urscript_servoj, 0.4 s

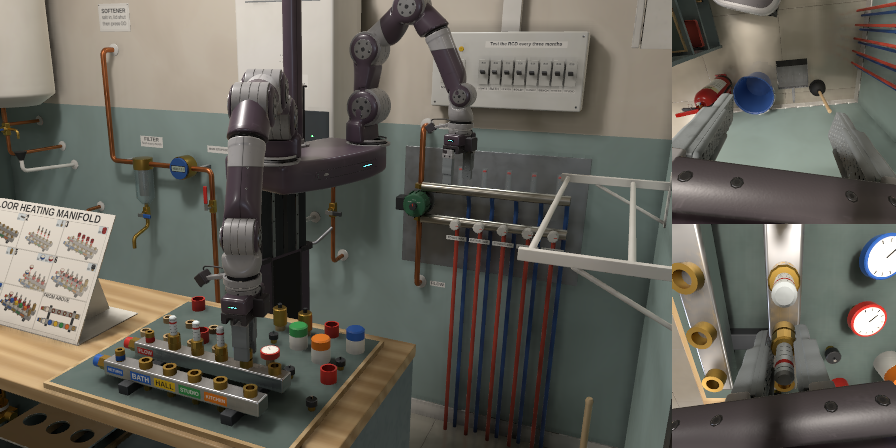R joints 51 63 21 65 0 31 -78, 354 -559 953, -1 0 -100, -45 90 0, 23. L joints 15 0 36 118 0 27 -15, 324 256 1153, 0 0 -100, 0 100 0, 94. Torso joints 913. Base. Camera 1166 -1248 1505, -62 73 -28, 76 65 0
servoj([0.8981, 1.0951, 0.3672, 1.1352, -0.0057, 0.5473, -1.3555]) # right
rq_move(191) # right
servoj([0.2566, -0.0033, 0.6249, 2.0581, 0.0007, 0.4632, -0.2574]) # left
rq_move(0) # left
set_torso([0.913])
set_base([0.000, 0.000, 0.0000])

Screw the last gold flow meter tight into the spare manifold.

servoj([0.8997, 1.0989, 0.3687, 1.1251, 0.0008, 0.5523, -0.4128]) # right
rq_move(254) # right
servoj([0.2558, -0.0033, 0.6248, 2.0581, 0.0004, 0.4633, -0.2562]) # left
